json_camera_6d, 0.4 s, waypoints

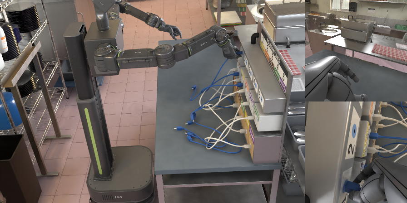R 452 -258 1880, 68 -11 72, 6 99 8, 2, tips 9 30 104, 13 53 106, 5 38 52, -9 36 47, -18 35 43. L 165 -411 2303, 51 85 -11, -78 41 -48, 17, tips 13 -19 104, 13 -60 105, 6 -37 62, -8 -33 56, -18 -33 50. Base. Camera 1178, -9 -83 -55
{"right": {"position": [0.452, -0.258, 1.880], "rotation": [0.728, 0.012, -0.686, 0.063, 0.994, 0.085], "gripper": 0.002, "thumb": [0.009, 0.030, 0.104], "index": [0.013, 0.053, 0.106], "middle": [0.005, 0.038, 0.052], "ring": [-0.009, 0.036, 0.047], "little": [-0.018, 0.035, 0.043]}, "left": {"position": [0.165, -0.411, 2.303], "rotation": [0.368, -0.332, -0.869, -0.775, 0.406, -0.484], "gripper": 0.017, "thumb": [0.013, -0.019, 0.104], "index": [0.013, -0.060, 0.105], "middle": [0.006, -0.037, 0.062], "ring": [-0.008, -0.033, 0.056], "little": [-0.018, -0.033, 0.050]}, "base": [0.000, 0.000, 0.000]}

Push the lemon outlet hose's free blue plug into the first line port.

{"right": {"position": [0.448, -0.257, 1.881], "rotation": [0.726, 0.009, -0.688, 0.071, 0.993, 0.089], "gripper": 0.000, "thumb": [0.017, 0.056, 0.091], "index": [0.019, 0.022, 0.091], "middle": [0.005, 0.038, 0.053], "ring": [-0.009, 0.036, 0.047], "little": [-0.018, 0.035, 0.043]}, "left": {"position": [0.166, -0.411, 2.304], "rotation": [0.369, -0.332, -0.868, -0.775, 0.405, -0.484], "gripper": 0.016, "thumb": [0.012, -0.019, 0.104], "index": [0.012, -0.060, 0.105], "middle": [0.006, -0.036, 0.062], "ring": [-0.008, -0.033, 0.056], "little": [-0.017, -0.033, 0.050]}, "base": [0.000, 0.000, 0.000]}
